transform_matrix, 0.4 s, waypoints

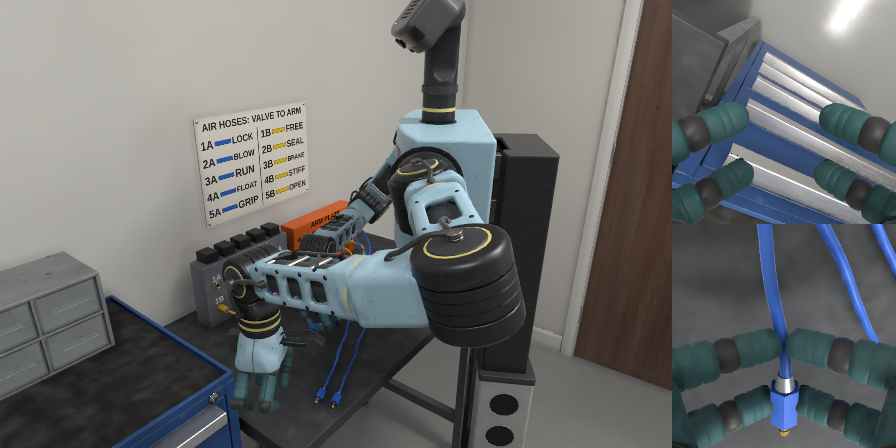R 302 -48 872, 0 0 -100, -77 64 0, 1, tips 19 -8 108, 19 9 108, -19 12 107, -19 -12 107. L 294 372 1030, 0 -1 -100, -1 100 -1, 33, tips 19 25 110, 19 -25 110, -19 -25 110, -19 25 109. Base. Camera 84 919 1549, 17 -91 -37, -99 -17 -2
right matrix: -0.635 -0.772 -0.002 0.302 -0.772 0.635 0.000 -0.048 0.001 0.002 -1.000 0.872; gripper: 0.001; thumb: 0.019 -0.008 0.108; index: 0.019 0.009 0.108; middle: -0.019 0.012 0.107; ring: -0.019 -0.012 0.107
left matrix: -1.000 -0.007 -0.001 0.294 -0.007 1.000 -0.006 0.372 0.001 -0.006 -1.000 1.030; gripper: 0.033; thumb: 0.019 0.025 0.110; index: 0.019 -0.025 0.110; middle: -0.019 -0.025 0.110; ring: -0.019 0.025 0.109
base: 0.000 0.000 0.000

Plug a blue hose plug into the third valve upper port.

right matrix: -0.912 -0.411 -0.002 0.336 -0.411 0.912 0.001 -0.071 0.001 0.002 -1.000 0.937; gripper: 0.000; thumb: 0.019 0.002 0.099; index: 0.019 -0.007 0.094; middle: -0.019 -0.004 0.094; ring: -0.019 0.003 0.094
left matrix: -1.000 -0.007 -0.001 0.294 -0.007 1.000 -0.005 0.372 0.001 -0.005 -1.000 1.030; gripper: 0.034; ring: -0.019 0.025 0.110
